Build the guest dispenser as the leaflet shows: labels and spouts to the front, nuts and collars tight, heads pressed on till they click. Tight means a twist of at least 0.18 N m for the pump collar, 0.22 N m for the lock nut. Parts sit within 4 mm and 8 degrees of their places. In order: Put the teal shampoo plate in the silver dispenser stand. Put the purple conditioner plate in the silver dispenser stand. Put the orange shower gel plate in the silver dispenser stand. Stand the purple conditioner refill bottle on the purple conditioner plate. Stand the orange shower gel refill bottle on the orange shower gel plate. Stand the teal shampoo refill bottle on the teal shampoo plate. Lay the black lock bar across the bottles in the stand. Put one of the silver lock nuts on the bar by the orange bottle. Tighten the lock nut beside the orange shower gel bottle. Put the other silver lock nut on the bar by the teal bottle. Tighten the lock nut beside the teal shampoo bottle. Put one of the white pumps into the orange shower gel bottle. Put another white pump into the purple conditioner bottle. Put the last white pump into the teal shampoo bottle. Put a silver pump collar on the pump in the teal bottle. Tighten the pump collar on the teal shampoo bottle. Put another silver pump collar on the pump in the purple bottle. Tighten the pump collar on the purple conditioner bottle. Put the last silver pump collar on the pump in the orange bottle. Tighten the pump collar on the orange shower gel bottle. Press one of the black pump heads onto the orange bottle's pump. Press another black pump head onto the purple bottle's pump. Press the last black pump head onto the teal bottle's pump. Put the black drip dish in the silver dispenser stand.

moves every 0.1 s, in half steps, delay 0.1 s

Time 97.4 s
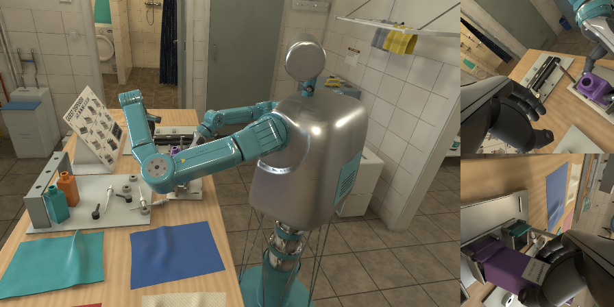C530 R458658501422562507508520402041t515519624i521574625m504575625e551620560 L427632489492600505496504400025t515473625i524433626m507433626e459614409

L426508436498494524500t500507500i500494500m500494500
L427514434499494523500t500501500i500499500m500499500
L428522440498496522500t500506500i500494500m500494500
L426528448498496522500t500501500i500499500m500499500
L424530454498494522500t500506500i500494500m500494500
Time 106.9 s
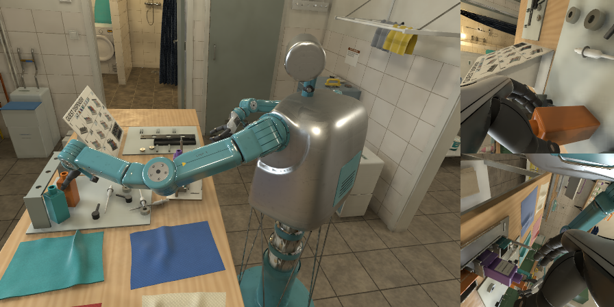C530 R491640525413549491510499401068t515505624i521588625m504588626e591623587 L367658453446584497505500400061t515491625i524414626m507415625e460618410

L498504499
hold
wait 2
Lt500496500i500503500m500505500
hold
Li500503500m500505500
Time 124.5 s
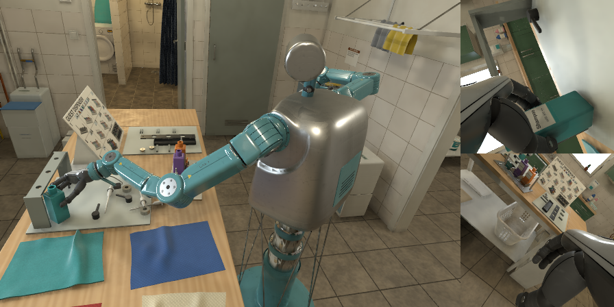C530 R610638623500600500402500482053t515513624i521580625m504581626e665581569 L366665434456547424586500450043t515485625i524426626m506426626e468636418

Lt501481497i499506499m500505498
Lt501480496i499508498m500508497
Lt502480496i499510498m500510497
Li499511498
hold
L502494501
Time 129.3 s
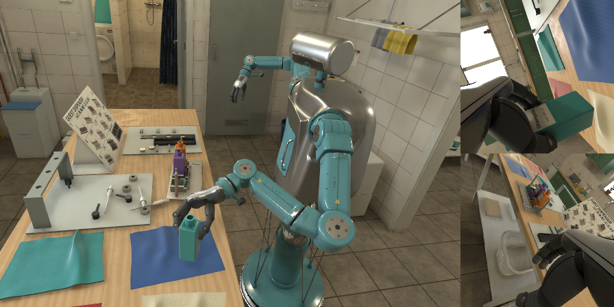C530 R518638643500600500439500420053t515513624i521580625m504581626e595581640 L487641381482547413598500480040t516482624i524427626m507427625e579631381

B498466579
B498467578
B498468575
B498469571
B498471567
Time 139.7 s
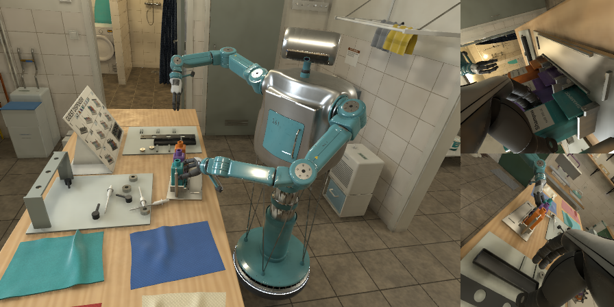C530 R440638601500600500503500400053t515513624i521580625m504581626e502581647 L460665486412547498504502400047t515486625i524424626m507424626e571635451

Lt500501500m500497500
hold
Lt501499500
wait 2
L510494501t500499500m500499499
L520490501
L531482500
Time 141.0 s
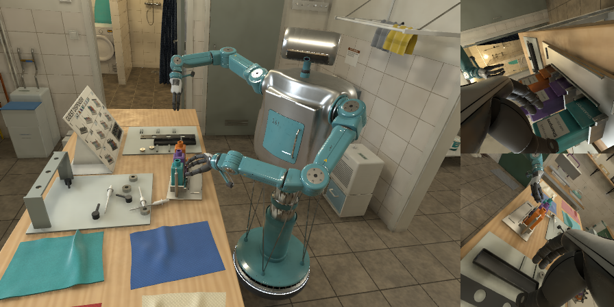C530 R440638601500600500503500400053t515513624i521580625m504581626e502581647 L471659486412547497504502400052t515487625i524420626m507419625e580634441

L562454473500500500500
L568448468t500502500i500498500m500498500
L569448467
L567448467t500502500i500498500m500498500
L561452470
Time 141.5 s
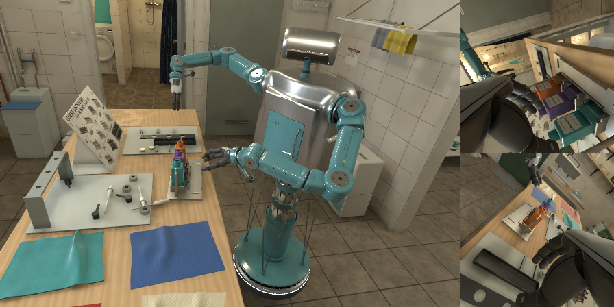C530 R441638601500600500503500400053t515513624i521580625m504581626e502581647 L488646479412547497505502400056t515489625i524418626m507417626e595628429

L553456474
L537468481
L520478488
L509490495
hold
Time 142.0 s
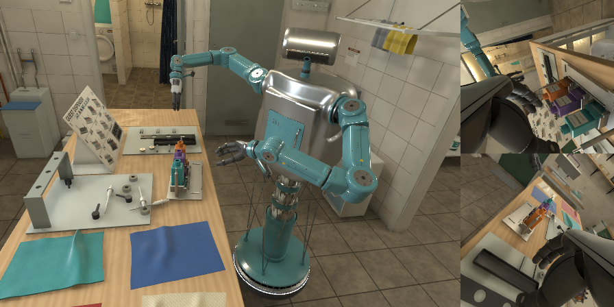C530 R441638601500600500503500400053t515513624i521580625m504581626e502581647 L500636473412547497504502400059t515490625i524416626m507416626e606623423

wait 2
Ri500501500m500499499
Rt500494501i499508501m500488495
Rt500485501i497515501m500471479
Rt500482500i495522499m501465460
Rt500482498i495515498m502476457
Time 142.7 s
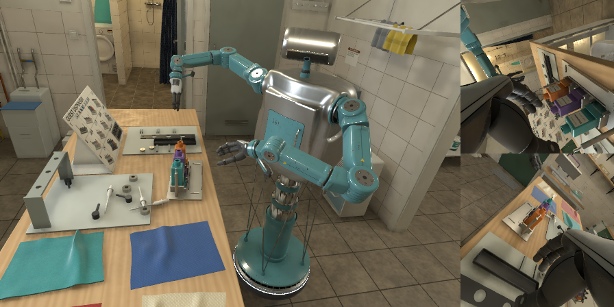C530 R440638601500600500503500400056t515507625i520588627m504568619e502581647 L500636473412547497504502400059t515490625i524416626m507416626e607623423

Rt500488497i497510497m502490473
Rt500493498
Rm500500495
hold
Ri500501500
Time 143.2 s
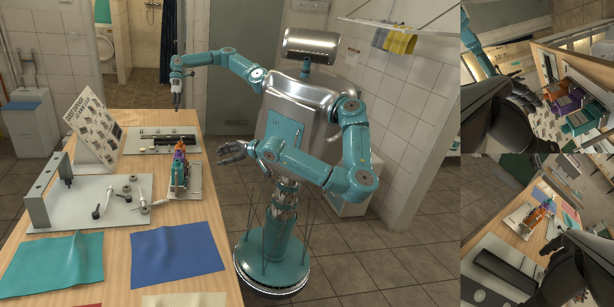C530 R440638601500600500503500400071t515488623i515605624m506543577e502581647 L500636473412547497504502400059t515490625i524416626m507416626e607623423

hold
hold
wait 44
R494508501500498500500t500502501i500498501
R489520501500496500500t500508502i500491502
R482540500500494500500t500508502m500500499
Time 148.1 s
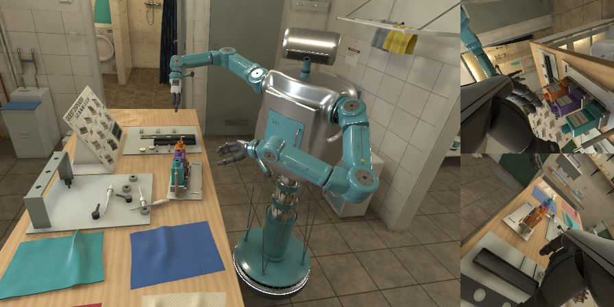C530 R440639601500600500504500400071t515489623i515605624m506544575e502581647 L500636473412547497504502400059t515490625i524416626m507416626e607623423

R474556499500490500500t500512503i500488503m500500497
R467570499500488500500t500504500i500497500m500499500
R461580496502486501500t500507499i500494499m500500501
R461584496502486501500t500506497i499493494
R464580499502488501500t500507494i500491490
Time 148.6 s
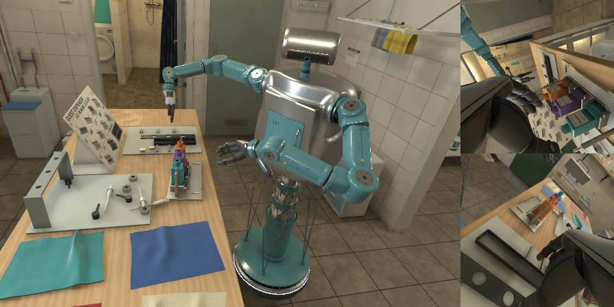C530 R432656601500600500514500401051t515501625i516592626m506543574e492590641 L500636473412547497504502400059t515490625i524416626m507416626e607623423

R476570501502492501500t500509488i500489483
R487558503t501511488i500494493
R493552502502498501500t500507498i500496500m500500498
R497548500t500501496i501499496m500499500
R498540499t499501497i500499498
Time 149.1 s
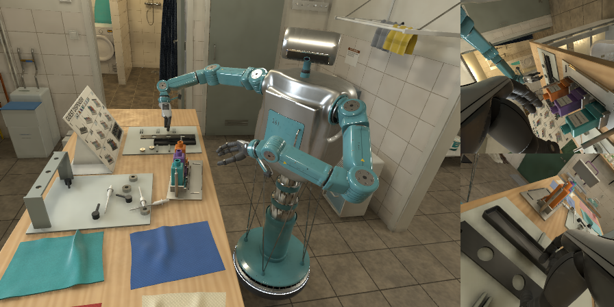C530 R427673601500600500520500402032t515514615i515579615m506544574e485601632 L500636473412547497504502400059t515490625i524416626m507416626e607623423

R498526499500500500500t500506495i500496498m500500498
R500512500t500501494i500501497m500501500
R500504500t500501500i500498498
Rt500497498i500502497
Rt500499499m500500501
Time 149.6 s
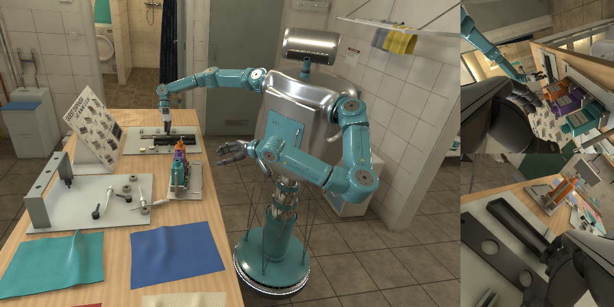C530 R427677601500600500520500402030t515516609i516577608m506544574e484605630 L500636473412547497504502400059t515490625i524416626m507416626e607623423

hold
R500502500
R501506498
R501512498500502500500
R503516497
R501514498
R498510499
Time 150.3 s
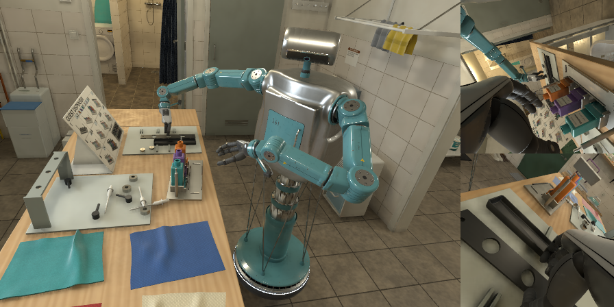C530 R427680601500600500519500402030t515516607i516578608m506544574e484605629 L500636473412547497504502400059t515490625i524416626m507416626e607623423

R498510499
R500510497
R501510498
R502508501
R502506501
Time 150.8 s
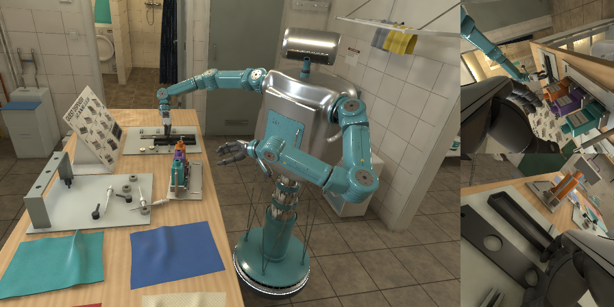C530 R427682600500600500519500402030t515516607i516578608m506544574e483607628 L500636473412547497504502400059t515490625i524416626m507416626e607623423

R500504500
hold
hold
hold
R500502500
R499504502
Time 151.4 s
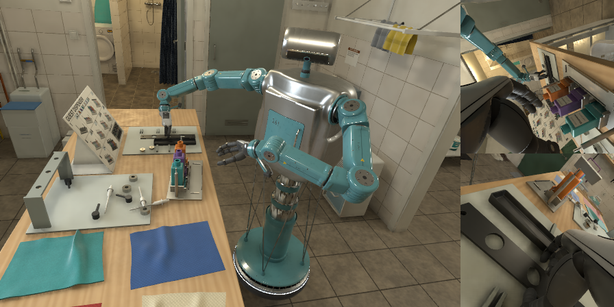C530 R427683600500600500519500402030t515516607i516578608m506544574e483608628 L500636473412547497504502400059t515490625i524416626m507416626e607623423

R499506502
R500506500
hold
hold
R500500500
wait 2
R500502500
R500504500
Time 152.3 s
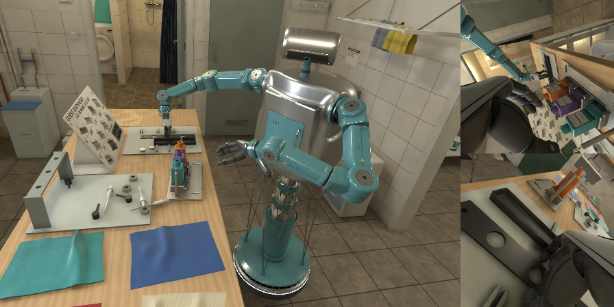C530 R427684600500600500519500402030t515516607i516578608m506544574e483608627 L500636473412547497504502400059t515490625i524416626m507416626e607623423

hold
hold
Rt501504499i501495500
hold
hold
Rt501504500i501495500
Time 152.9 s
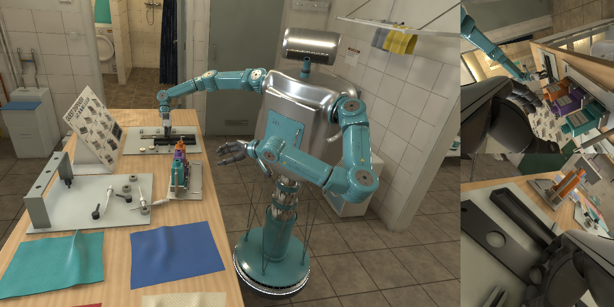C530 R427685600500600500519500402026t516519606i517575608m506544574e483609627 L500636473412547497504502400059t515490625i524416626m507416626e607623423

Ri500495500
Ri500499500
Rt500501499i500497499m500500499
Rt500502499m500500497
R500498500i501496499
R499492502t500503500i501495499m500500497
R499488502m500500497
R500486500t500504499i500494499
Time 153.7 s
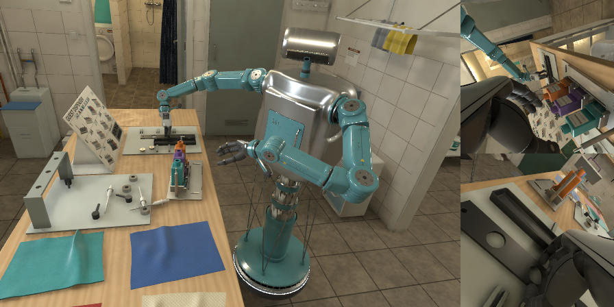C530 R427684600500600500519500402023t516520606i517573608m506544571e483608628 L500636473412547497504502400059t515490625i524416626m507416626e607623423

R501482498t500506498m500500497
R501480498i501493498
R500478500t500507498m500500497
R500478500t500508498i501492497
R500480500
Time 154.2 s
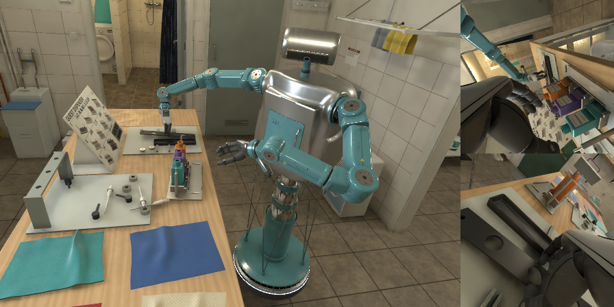C530 R427680600500600500519500402023t516520607i517572608m506544567e484606629 L500636473412547497504502400059t515490625i524416626m507416626e607623423

R501484498t501509497i502491496m500500498
hold
Rt501510497i502490496m500501498
hold
hold
R500498500500500497500
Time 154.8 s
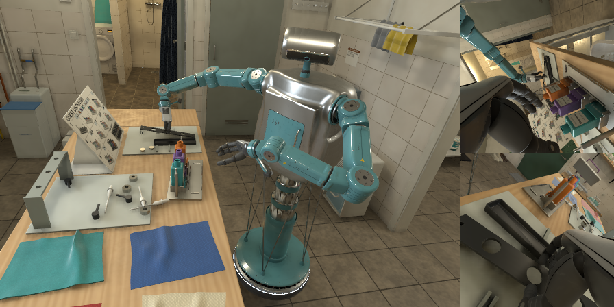C530 R427677600500600500519500402023t517520607i517572608m506545564e484604631 L500636473412547497504502400059t515490625i524416626m507416626e607623423

R498496499501500493500
R497496500501500490500
R497498500502500488500
R497498500502500488500
R497498500502500488500m500500499
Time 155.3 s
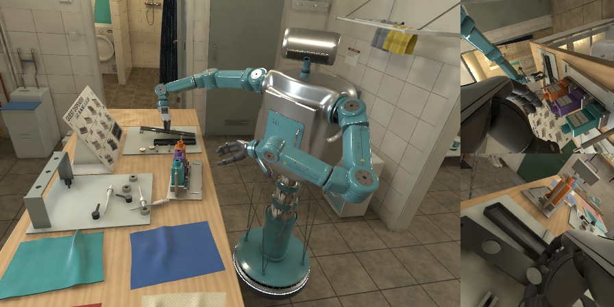C530 R427676600507600500519499402023t517520607i517572608m506545564e482606627 L500636473412547497504502400059t515490625i524416626m507416626e607623423

R500498500502500488500
R501498498500500487500
R500498500502500488500
R498496499502500491500
hold
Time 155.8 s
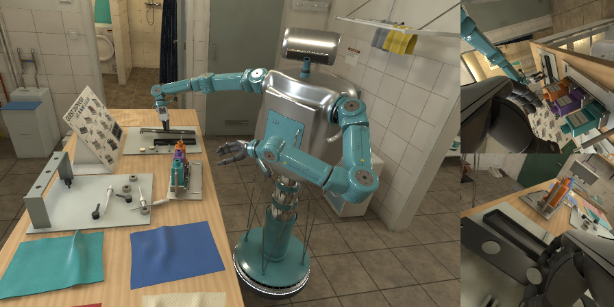C530 R428676600517598501519498402023t517520607i517572608m506545563e478610618 L500636473412547497504502400059t515490625i524416626m507416626e607623423

R500498500
hold
hold
hold
R504488498500502500500
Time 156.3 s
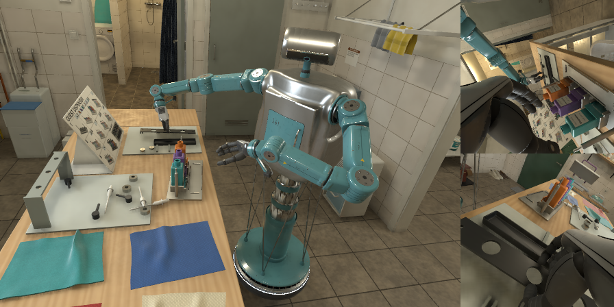C530 R427676600519598502519498402023t517520607i517572608m506545563e477610616 L500636473412547497504502400059t515490625i524416626m507416626e607623423

R508474496500504497500
R512456495500508497500
R515444492500510497500
R518436491500510497500
R516434490498510499500
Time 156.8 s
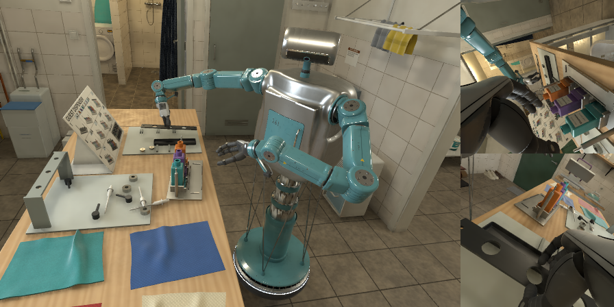C530 R430668599521598501514499401023t517520607i517572608m506545563e481605625 L500636473412547497504502400059t515490625i524416626m507416626e607623423

R515434489498510499500
R517436486498512496500
R518442476498516496500
R517450467500518497500
R519464461498522499500
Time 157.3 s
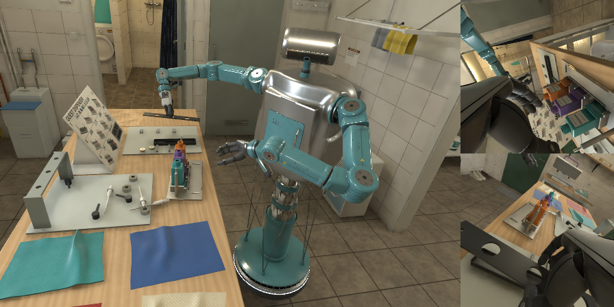C530 R434651595523597499503498400023t517520607i517572608m506545563e487596635 L500636473412547497504502400059t515490625i524416626m507416626e607623423

R519474459498528499500
R520484454500530500500
R521488450500530500500
R522492448497528500500e523486519
R523492451497528500500
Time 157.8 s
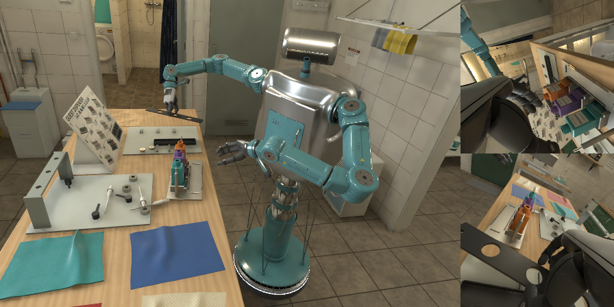C530 R440645583522597494479499402023t517520607i517572608m506545563e493588642 L500636473412547497504502400059t515490625i524416626m507416626e607623423

R523490451500530500500
R524488450500530500500
R525488448499530502500
R525490448500530500500
R525490448498528499500
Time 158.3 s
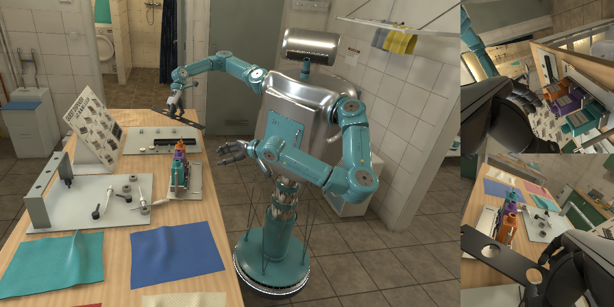C530 R446642570519597488454498411023t517520607i517572608m506545563e498585645 L500636473412547497504502400059t515490625i524416626m507416626e607623423

R522490448498528499500
R522490448500530500500
R522492448500530500500
R518492447497530500500
R512494445497530500500
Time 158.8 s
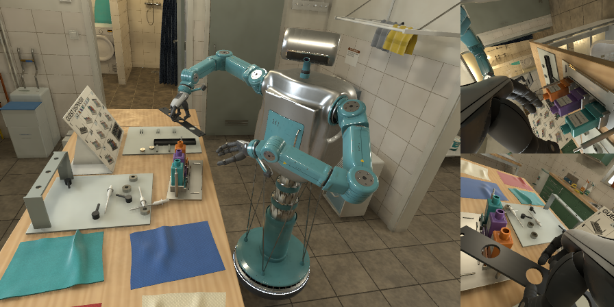C530 R452640556516597483432498427023t517520607i517572608m506545563e497584644 L500636473412547497504502400059t515490625i524416626m507416626e607623423

R510496441500530500500
R508496434500530500500
R507496430500530500500e445558444
R503498427500530500500
R505500426499530502500
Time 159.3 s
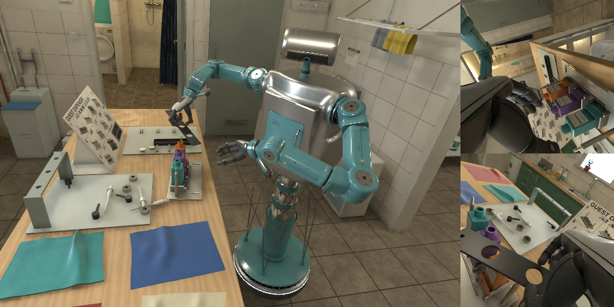C530 R455639539511597479415498448023t517520607i517572608m506545563e486596634 L500636473412547497504502400059t515490625i524416626m507416626e607623423

R506502427500530500500
R506500427500530500500
R506500427500530500500
R506500427500528500500
R505498429502528501500
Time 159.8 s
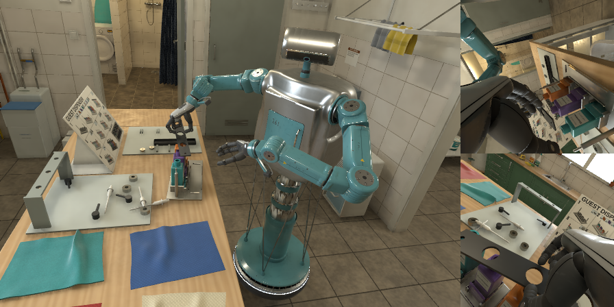C530 R456639520505597477404498473023t517520607i517572608m506545563e474610610 L500636473412547497504502400059t515490625i524416626m507416626e607623423

R503500437502526501500
R503504450500522500500
R503512469
R502520486499504502500
R501524496
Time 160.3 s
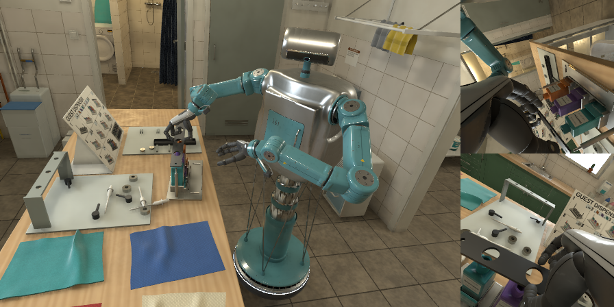C530 R456640505500597477400498493023t517521607i517572608m506545563e471616588 L500636473412547497504502400059t515490625i524416626m507416626e607623423

R501522498
R500512500
R502504501
hold
hold
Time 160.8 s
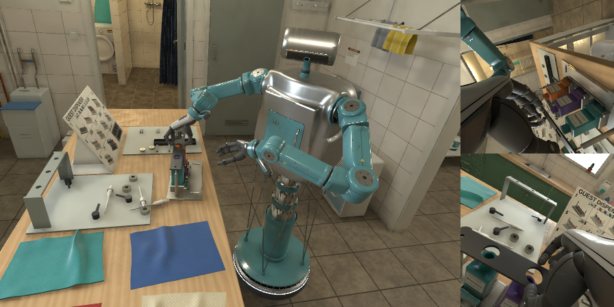C530 R457645504499597476400497493023t517521607i517572608m506545563e472618588 L500636473412547497504502400059t515490625i524416626m507416626e607623423

hold
R498502499500500497500
R498502499498498496500
R500504497498498496500
R501506498
R501506498497500497500
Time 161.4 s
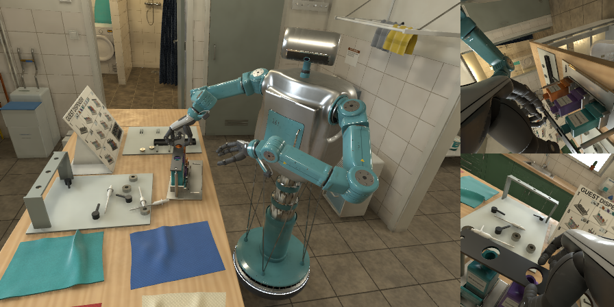C530 R457645504501597476400500492023t517521607i517572608m506545563e472618588 L500636473412547497504502400059t515490625i524416626m507416626e607623423

R500506500496500499500
R499508502494500501500
R500508500494500501500
R500508500496500499500
R500508500496500499500
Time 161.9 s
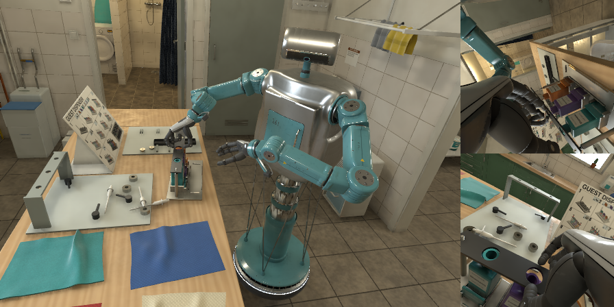C530 R457648504502596472400500492023t517521607i517572608m506545563e472620590 L500636473412547497504502400059t515490625i524416626m507416626e607623423

hold
hold
hold
R500504500499500502500
R500506500497500500500
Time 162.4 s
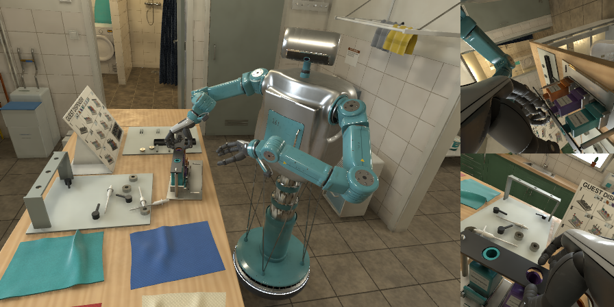C530 R457649504502595470400500492023t517521607i517572608m506545563e473620591 L500636473412547497504502400059t515490625i524416626m507416626e607623423

R500510500496500499500e501498508
R498510499
R498508499497500500500
R501508498497500500500
hold
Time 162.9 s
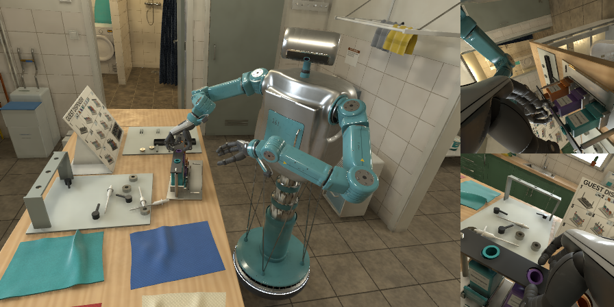C530 R456651504503594467400500493023t516521607i517572608m506545563e473620593 L500636473412547497504502400059t515490625i524416626m507416626e607623423

hold
R498500499
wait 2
R503500500
R503500500497502500500
R502502501
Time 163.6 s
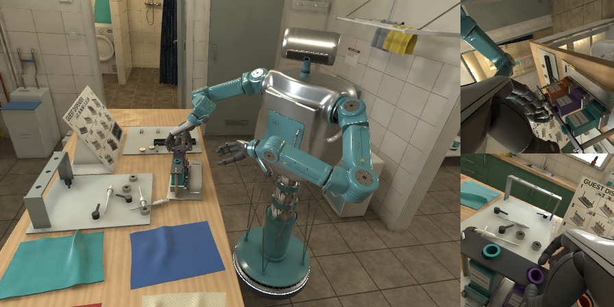C530 R457652504502594466400500493023t516521607i517572608m506545563e473621594 L500636473412547497504502400059t515490625i524416626m507416626e607623423

R500504500497500500500
R500506500497500500500
R502506501496500499500
hold
R502508501498500499500
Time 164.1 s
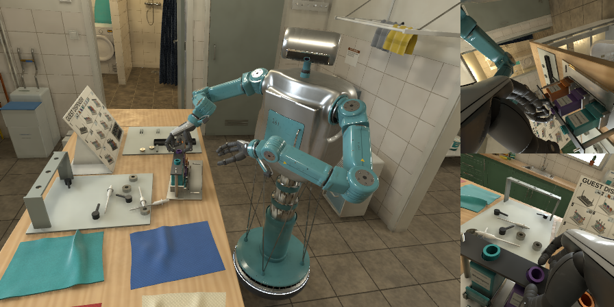C530 R457652504502593463400500493023t516521607i517572608m506545563e474622595 L500636473412547497504502400059t515490625i524416626m507416626e607623423

hold
R500500500
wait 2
R500500500
R500502500497500500500
R500504500
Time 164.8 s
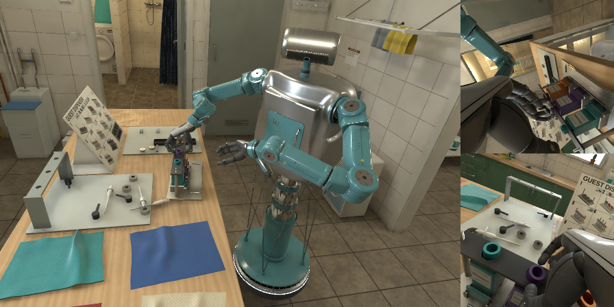C530 R457653504503593463400500493023t517521607i517572608m506545563e474622596 L500636473412547497504502400059t515490625i524416626m507416626e607623423

R500504500497500500500
R500504500
hold
R500502500
Ri501491497
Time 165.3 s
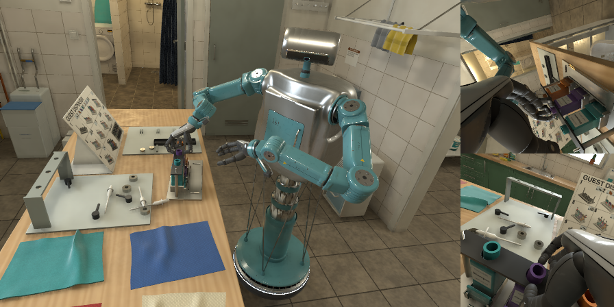C530 R457654504503592461400500493023t516521607i517572608m506545563e475623597 L500636473412547497504502400059t515490625i524416626m507416626e607623423

hold
hold
Rt501505499i501495499
Rt500499500i500499500
Ri500501500
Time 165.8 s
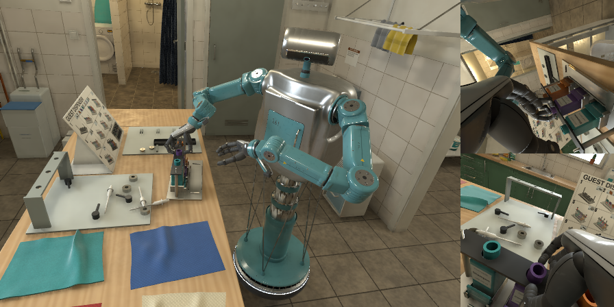C530 R457655504503592461400500493023t517521607i517572608m506545563e475623597 L500636473412547497504502400059t515490625i524416626m507416626e607623423

Rt500498500i500502500
Rt500497500i500503500
Rt499496500i499505499m500499504
Rm500499507
Rt499499500m500498508
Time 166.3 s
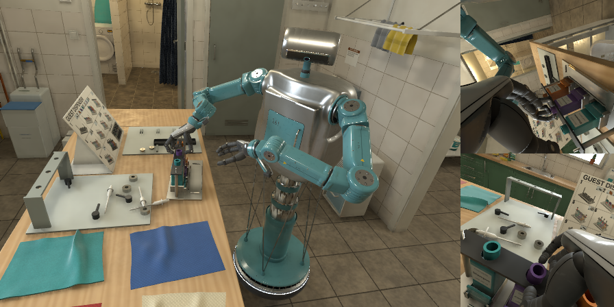C530 R457655504503592461400500493028t516517607i517576608m506544565e475623597 L500636473412547497504502400059t515490625i524416626m507416626e607623423

Rm500500506
Rm500500504
Rm500500503
Rm500500502
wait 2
R500490500
